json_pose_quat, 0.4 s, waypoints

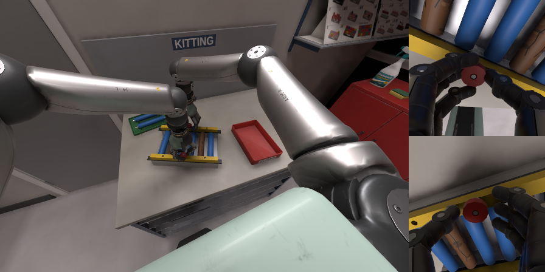R 658 -172 952, 0 0 -100, -66 -75 0, 42, tips 0 -31 145, 23 27 146, 0 29 147, -23 26 146. L 483 -87 952, 0 0 -100, -10 -100 0, 24, tips 0 18 144, 23 -7 142, 0 -24 147, -23 -7 142. Base. Head -23 49. Camera 128 -35 1479, 60 -26 -76, -40 -92 0
{"right": {"position": [0.658, -0.172, 0.952], "rotation": [0.002, -0.937, 0.350, 0.002], "gripper": 0.042, "thumb": [0.000, -0.031, 0.145], "index": [0.023, 0.027, 0.146], "middle": [0.000, 0.029, 0.147], "ring": [-0.023, 0.026, 0.146]}, "left": {"position": [0.483, -0.087, 0.952], "rotation": [0.001, -0.999, 0.048, 0.002], "gripper": 0.024, "thumb": [0.000, 0.018, 0.144], "index": [0.023, -0.007, 0.142], "middle": [0.000, -0.024, 0.147], "ring": [-0.023, -0.007, 0.142]}, "base": [0.000, 0.000, 0.000], "head": [-0.408, 0.851]}

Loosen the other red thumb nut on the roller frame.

{"right": {"position": [0.658, -0.171, 0.952], "rotation": [-0.001, -0.684, 0.730, 0.001], "gripper": 0.040, "thumb": [0.000, -0.030, 0.145], "index": [0.023, 0.027, 0.147], "middle": [0.000, 0.028, 0.147], "ring": [-0.023, 0.028, 0.146]}, "left": {"position": [0.484, -0.084, 0.953], "rotation": [-0.001, -0.915, -0.402, 0.000], "gripper": 0.010, "thumb": [0.000, 0.007, 0.140], "index": [0.023, -0.011, 0.144], "middle": [0.000, -0.011, 0.144], "ring": [-0.023, -0.012, 0.144]}, "base": [0.000, 0.000, 0.001]}
